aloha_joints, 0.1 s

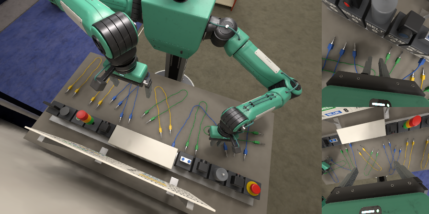R joints 127 11 -100 74 -55 98 -118, 578 9 393, 0 0 -100, 0 -100 0, 110. L joints 61 66 -54 113 70 -95 57, 569 397 110, 26 7 -96, 29 -96 0, 21. Torso joints 566. Base. Camera 784 187 819, -38 -13 -91, -37 93 2
[1.071, 1.150, -0.938, 1.968, 1.218, -1.655, 0.997, 0.19, 2.214, 0.196, -1.743, 1.296, -0.955, 1.709, -2.054, 1.00, 0.566, 0.000, 0.000, 0.000]

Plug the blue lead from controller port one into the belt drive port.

[1.013, 1.273, -0.912, 1.958, 1.241, -1.597, 0.992, 0.19, 2.213, 0.196, -1.744, 1.295, -0.956, 1.709, -2.055, 1.00, 0.566, 0.000, 0.000, 0.000]
